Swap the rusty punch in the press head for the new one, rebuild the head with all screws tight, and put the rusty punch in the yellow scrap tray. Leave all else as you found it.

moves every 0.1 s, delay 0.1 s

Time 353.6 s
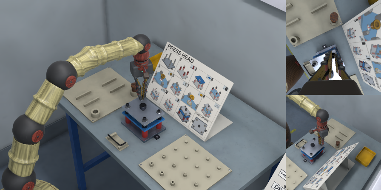C541 R493832643500600500598499522009e422746567

R499499498500558500500
R499499498500558500500
R499499498500558500500
R499499498500558500500
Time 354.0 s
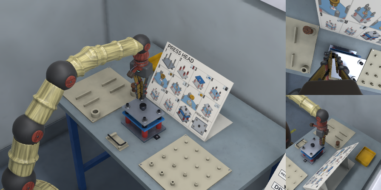C541 R493832643501600500579500439009e422746566

R499499499500558500500
R499499499500558500500
R499499499501558500500
R499499499501558500500
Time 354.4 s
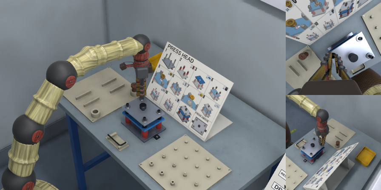C541 R493832643500600500505500400009e422746567

R499499499500558500500
R499499499500558500500
R499499499500558500500
R499499499500558500500
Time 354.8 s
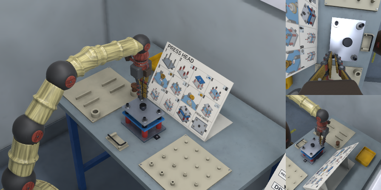C541 R493832643500600500426500432009e422746567

R499499499500558500500
R499499499500558500500
R499499499500554500512
R499499499500534500500
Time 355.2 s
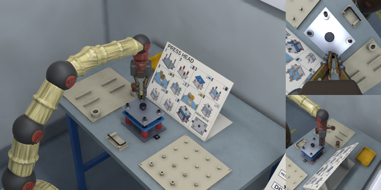C541 R493832643500600500401500513009e422746567

R499499499500514500500
hold
hold
hold
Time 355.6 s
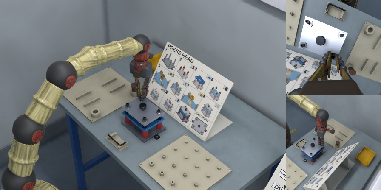C541 R493832643500600500410500543019e422746567

hold
hold
hold
R500498498500476500500
R500498498500452500500
